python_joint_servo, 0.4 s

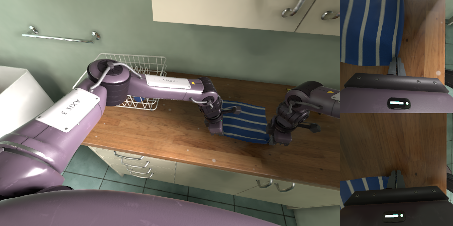R joints 98 51 -126 88 -68 -2 -137, 484 -383 15, -3 -19 -98, -99 11 1, 3. L joints 82 0 -109 68 -45 9 69, 489 -161 16, -1 -45 -89, -100 3 0, 2. Torso joints 800. Camera 126 11 621, 58 10 -81, 18 -98 0
right.servo_j([1.707, 0.890, -2.207, 1.530, -1.180, -0.037, -2.399])
right.gripper.move(0.003)
left.servo_j([1.428, 0.005, -1.894, 1.194, -0.780, 0.151, 1.209])
left.gripper.move(0.002)
torso.move(0.800)

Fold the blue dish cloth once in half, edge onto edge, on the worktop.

right.servo_j([1.782, 0.960, -2.205, 1.641, -1.253, -0.047, -2.409])
right.gripper.move(0.005)
left.servo_j([1.461, 0.058, -1.843, 1.323, -0.829, 0.119, 1.276])
left.gripper.move(0.000)
